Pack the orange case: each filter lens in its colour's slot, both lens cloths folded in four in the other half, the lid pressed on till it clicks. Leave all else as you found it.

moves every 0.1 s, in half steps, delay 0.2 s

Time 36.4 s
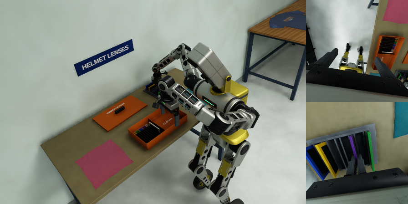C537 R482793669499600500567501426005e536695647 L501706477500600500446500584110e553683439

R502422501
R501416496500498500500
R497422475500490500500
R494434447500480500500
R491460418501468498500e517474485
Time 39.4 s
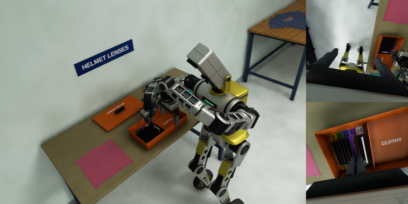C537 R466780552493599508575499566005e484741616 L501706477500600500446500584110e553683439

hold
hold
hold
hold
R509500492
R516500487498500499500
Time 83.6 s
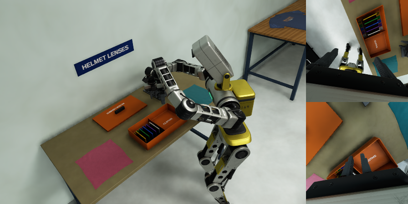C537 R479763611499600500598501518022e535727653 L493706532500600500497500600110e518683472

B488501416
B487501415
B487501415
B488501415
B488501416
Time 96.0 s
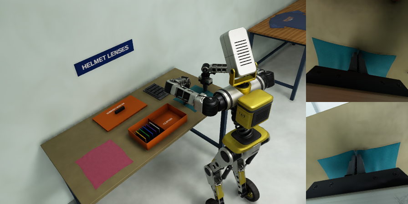C537 R579798666500600501564501423003e645739637 L533799628500600500436500577003e507716566

R484414520 L481410521
R481412521 L481410523
R480410522 L481410523e512456502
R482412522 L481412521
R491428511 L491428511
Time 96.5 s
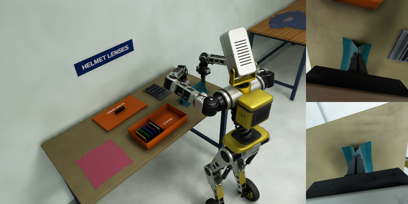C537 R574775671500600501564501423003e638727638 L528775633500600500436500577003e508706566

R503454497 L504454495
R519502479 L519502477
R531544466 L529546461
R536566459 L534568458
R536568459 L536566459
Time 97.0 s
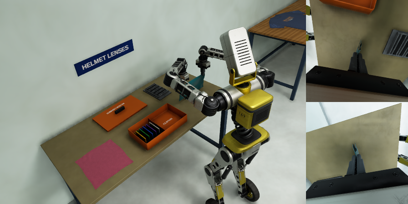C537 R577769669500600501564501423003e642725639 L531769630500600500436500577003e507702564

R535568456 L537564458
R532568457 L535564456
R533568460 L535566456
R537566461 L536564459
R538558459 L537558458
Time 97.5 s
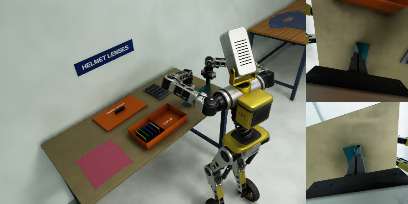C537 R586787657500600501564501423003e656736639 L540787619500600500436500577003e504707562

R535546456 L538548456e502510504
R535536454 L536536455
R536528455 L536526455
R537518458 L535518456
R533510462 L530510463
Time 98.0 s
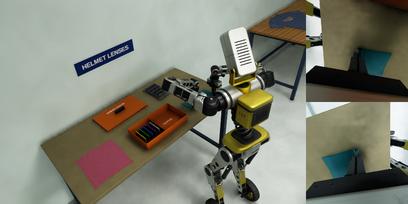C537 R595799645500600501564501423003e667741636 L550799607500600500436500577003e504711563

R520504478 L518504478
R506502492 L506502492
hold
hold
R500500500498500499517 L500500500500500500517
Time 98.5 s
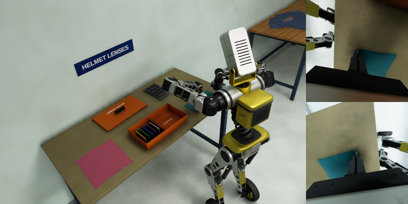C537 R600800640500600501564501423003e672742635 L554800602500600500436500577003e504711563

hold
hold
hold
R501496498 L501496498
R509482492 L508480493
R516464487 L514458489500502500500
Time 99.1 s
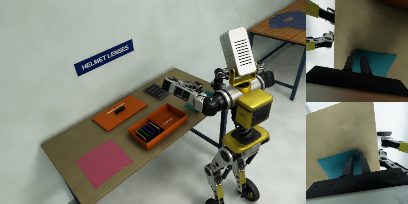C537 R600800640500600500564500423020e672742635 L554800601500600500436500577020e504711563

R513442493 L514436496500510500500
R512428502 L510430510500524500500
R527428517 L512452530500544500500e514476509
R546436532 L516478544500560500500e522496523
R561444542 L521494548500566500500e527508530
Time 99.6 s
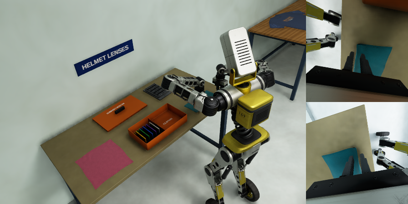C537 R603787639500600500564500423020e677735636 L557787602500600500447500585020e505703562

R566448546 L521498548500568500500e527514530
R569450545500500500500 L519500546500568500500e529512528
R570450544 L519500549500568500500
R576450543 L519502549500570500500
R574450545 L518502548500570500500
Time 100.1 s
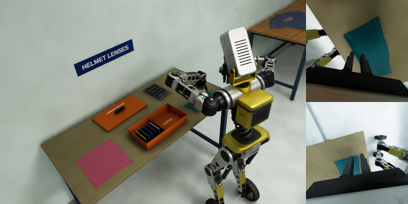C537 R621772650499600500564501423020e691727631 L562785615500600500506500600020e513706570

R564456539 L518500548501568498500
R549464532 L518500545500566500500
R529480518 L516500541502560501500
L512500533502550501500
L506500521501530498500
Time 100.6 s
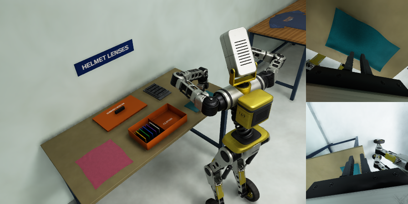C537 R637760660499600500564501423020e699723627 L568785627500600500564500577020e521711577

hold
hold
hold
hold
L499528502500500500540
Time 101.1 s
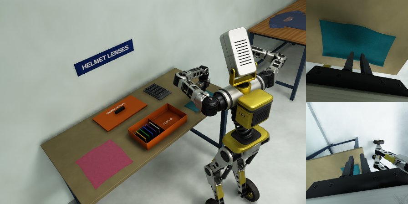C537 R638760660500600500564500423020e699723627 L569785631500600500577500564020e523712578

L499556502500502500540
L499570502499502502538
L497566503
L500552503
L500536503
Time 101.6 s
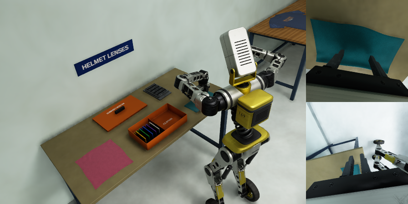C537 R638760660500600500564500423020e699723627 L569798631500600499577501563076e525720579

L500518500
hold
L498508499500500500500
hold
hold
L498508499500500500491
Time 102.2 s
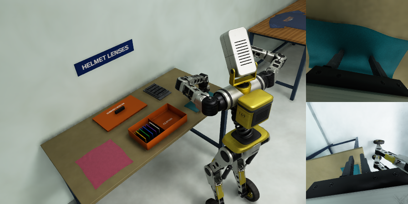C537 R638760660500600500564501423020e699723627 L569802632500600500577500563076e526722579

hold
L498508499500500500491
L501508498500500500491
L501508498500500500491
L501508498498500499491
L498508499498500499491
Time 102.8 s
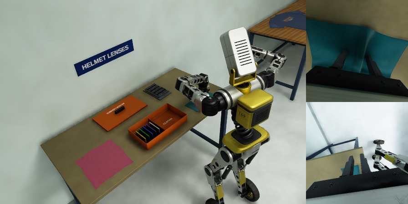C537 R638760660500600500564501423020e699723627 L569802632500600501577500564053e526722579

L498508499500500500491
L500508497500500500491
L501508498500500500491
L501508498500500500491
L500508500500500500491
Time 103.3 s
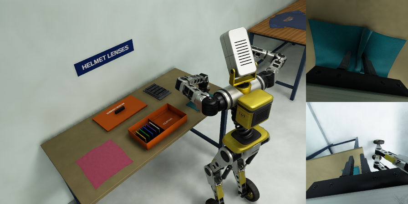C537 R638760660500600500564501423020e699723627 L569802632500600501577500564032e526722579

L498508499498500499491
L500508497498500499491
L500508497500500500491
hold
L501508498500500500495
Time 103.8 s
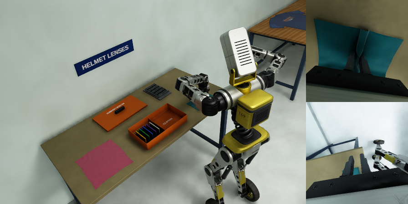C537 R638760660500600501564501423020e699723627 L569802632500600500577500564011e526722579

hold
L500508497498500499497
hold
hold
hold
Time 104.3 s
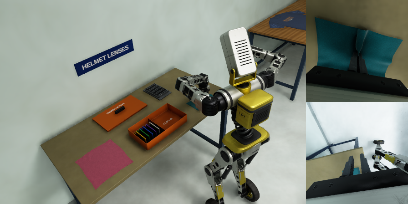C537 R638760660500600500564501423020e699723627 L569802632500600501577499564003e525722579

L501488498
L501466498
L500440500
L498424499e491448492
L500414497e494448495
L500412497499500502500e497452495
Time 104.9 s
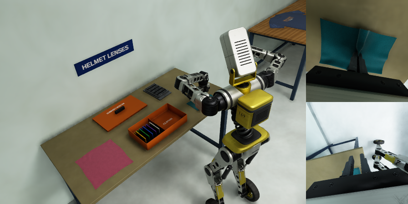C537 R638760660500600500564500423020e699723627 L569793632500600501577499564003e524715578

L501412498e498454493
L498414499e498456490
L493414497e493458487
L483418489e487458481
L462434474
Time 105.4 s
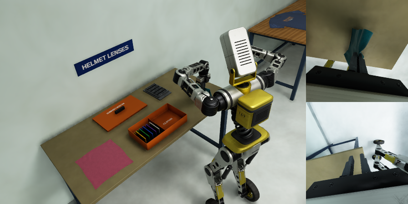C537 R638760660500600500564500423020e699723627 L568769631500600500577500564003e522703576

L439452461
L419478450500498500500
L410498445
L409508444498498499500
L410510445e440504428
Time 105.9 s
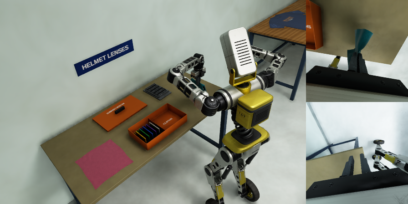C537 R638760660500600500564500423020e699723627 L553756622500600501577500564003e507697563

L413514445499498502500
L415516446499496502500
L419524450
L425532450
L432538450
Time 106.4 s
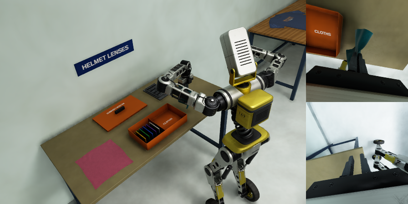C537 R638760660500600500564500423020e699723627 L529760607500600500575500566003e493701543

L438540450
L444544452e479520437
L447548452e484520441
L450548454e487524446
L453548457e490522448
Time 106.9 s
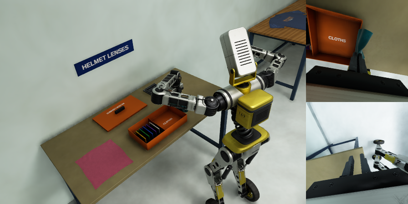C537 R638760660500600500564500423020e699723627 L512771594500600500575500566003e486707526

L455548461
L458550463
L461550469
L464550471
L464550471
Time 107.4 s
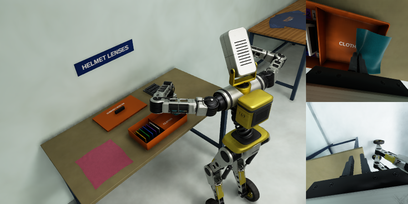C537 R638760660500600500564500423020e699723627 L500784583500600500575500566003e484713514

L466548469
L469544472
L472538477
L483522486
L494508495
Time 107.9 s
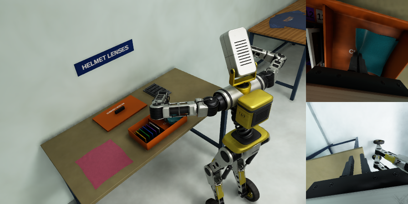C537 R638760660500600500564500423020e699723627 L490797576500600500575500566003e484718508

L500504497
hold
L500500500500500500500
hold
hold
hold
L500500500
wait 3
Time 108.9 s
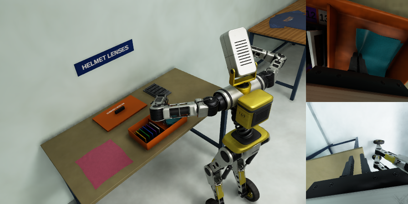C537 R638760660500600500564500423020e699723627 L489798575500600500575500566003e484718507

L498502499500500500522
hold
L500500500
hold
hold
hold
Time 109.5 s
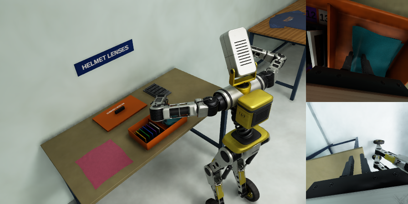C537 R638760660500600500564500423020e699723627 L489799574500600500575500566025e484718507

hold
L493498492
L482494481
L481476479
L490452487
L501432498
L509420508
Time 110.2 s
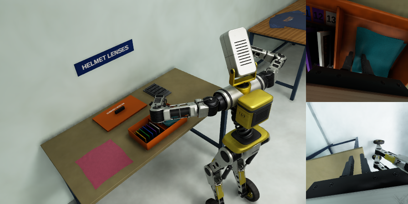C537 R638760660500600500564500423020e699723627 L486795571500600501575500566025e485717502

L516416513
L519414518
L519422518
L517434514e500474516
L512458510
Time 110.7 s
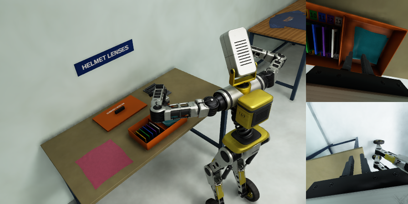C537 R638760660500600500564500423020e699723627 L489773574500600501575499566025e485713502

L505482504
hold
hold
hold
B500500501
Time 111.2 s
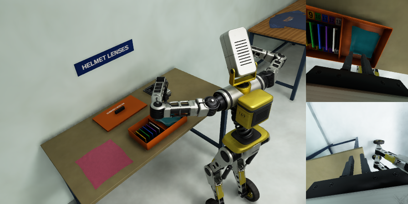C537 R638760660500600500564500423020e699723627 L491765576500600500575500566025e485710503

B498500505
B495500514
B491500524
R498500499 B488500534
L500500497 B485499542
R497500500 B482499550
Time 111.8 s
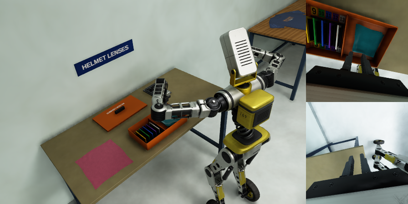C537 R632760659500600500568500427020e694723629 L490765567500600500572500570025e489710492

B479499558
L501500498500498500500 B477499564
B475498569
B474498574
L500498500 B472498578
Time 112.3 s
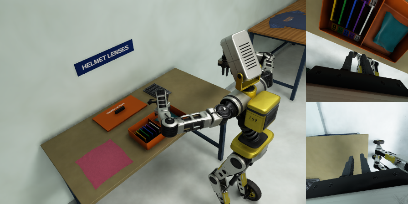C537 R610760651500600500582500443020e676723636 L491765531500600501555500584025e507710456

R498498499 B472498580
B471498581
R500500500 L500500500 B471498581
B471498580
B473498578
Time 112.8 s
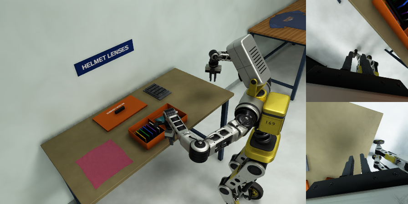C537 R583760633500600500595500469020e650723637 L505765483500600501528499596025e543710415

B474498574
B475498570
B477498564
R502500501 B480499557
B482499550
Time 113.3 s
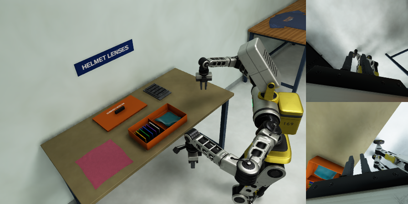C537 R564760609500600500600500497020e628723632 L531765443500600501500499600025e585710389

L499500502 B485500542
R502500501 B488500534
L499500502 B492500524
B495500515
R500500503 L497500503
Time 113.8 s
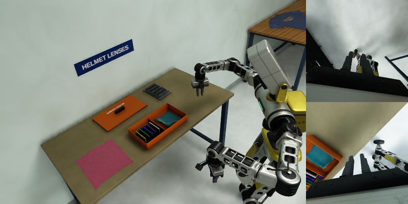C537 R556760593500600500599500514020e617723627 L551765424500600501483499599025e610710380

B504500504
B511500508
B519500515
B527500521
R498502499 B534501527
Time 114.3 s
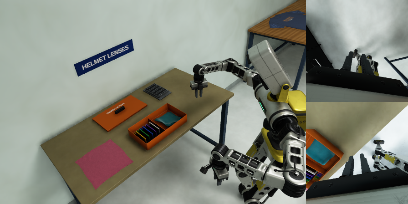C537 R552760590499600500599501517020e609723626 L551765421500600500480500598025e610710379

B540501532
B546502537
R498500499 L501502498 B551502541
B556502545
B561503549
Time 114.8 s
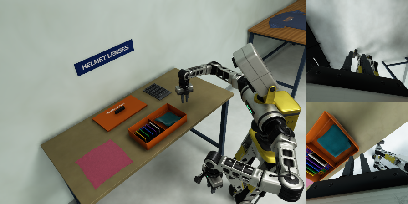C537 R521760577499600500596501528020e571723618 L540765409500600500469500595025e603710373

R498500499 B565503552
B568503554
B570504555
B571504556
B571504557
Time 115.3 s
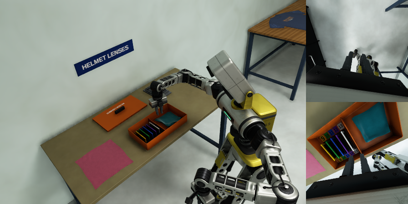C537 R474760547500600500589500546020e514723597 L526765386500600500451500587025e594710363

B571504557
R500500500 B570504556
B569503555
B566503553
B562503550
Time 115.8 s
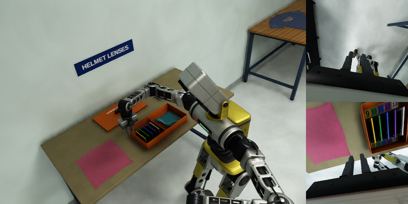C537 R430760505500600500577500564020e459723562 L515765358500600500434500575025e587710350

B558503547
B554502543
B548501538
B542501533
B536501529
